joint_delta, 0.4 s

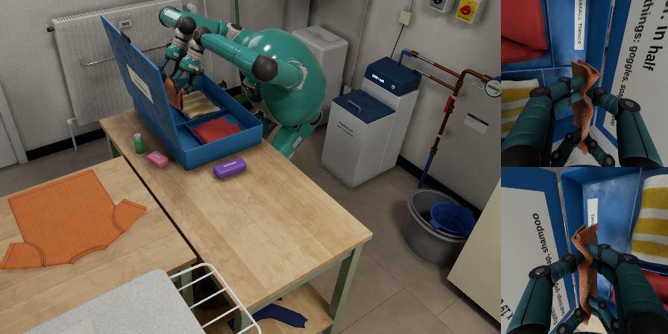R joints 139 52 -69 101 86 -98 -101, 556 -38 999, 47 0 -88, -88 1 -47, 0, tips 0 -8 142, 12 7 144, -12 7 144. L joints 149 61 -84 106 -87 87 77, 554 79 999, 47 0 -88, 88 0 47, 0, tips 0 7 142, 12 -7 143, -12 -7 144. Torso joints 303. Base. Camera 1238 1500 1925, -46 -62 -64, -82 57 4

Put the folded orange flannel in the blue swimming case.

R500500500501500500501500t500524485i500482490m500481490 L500500500501500500501500t500476485i500518491m500519490 B501461500
